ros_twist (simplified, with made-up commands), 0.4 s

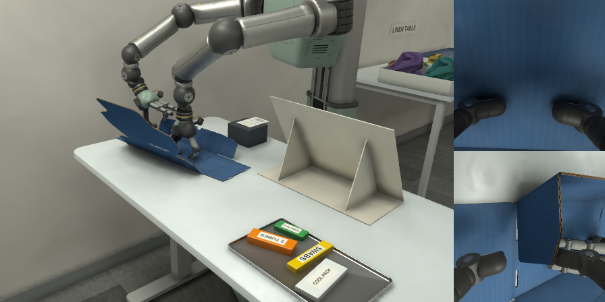R 530 -202 815, -37 46 -80, -50 63 60, 40, tips 0 -30 129, 23 101 131, 0 28 131, -23 100 131. L 483 -3 753, 1 -1 -100, -46 89 -1, 40, tips 0 29 128, 23 -102 130, 0 -28 130, -23 -101 130. Base. Camera 823 1363 1361, -32 -87 -38, -94 34 2

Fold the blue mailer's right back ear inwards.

right_twist: {linear: {x: 0.104, y: -0.046, z: 0.021}, angular: {x: 0.05, y: 0.04, z: 0.00}}
right_gripper: {position: 0.040}
right_thumb: {thumb_x: 0.000, thumb_y: 0.000, thumb_z: 0.000}
right_index: {index_x: 0.000, index_y: 0.000, index_z: 0.000}
right_middle: {middle_x: 0.000, middle_y: 0.000, middle_z: 0.000}
right_ring: {ring_x: 0.000, ring_y: 0.000, ring_z: 0.000}
left_twist: {linear: {x: 0.000, y: 0.000, z: 0.000}, angular: {x: 0.00, y: 0.00, z: 0.00}}
left_gripper: {position: 0.064}
left_thumb: {thumb_x: 0.000, thumb_y: 0.000, thumb_z: 0.000}
left_index: {index_x: 0.000, index_y: 0.000, index_z: 0.000}
left_middle: {middle_x: 0.000, middle_y: 0.000, middle_z: 0.000}
left_ring: {ring_x: 0.000, ring_y: 0.000, ring_z: 0.000}
cmd_vel: {linear: {x: 0.000, y: 0.000}, angular: {z: 0.000}}
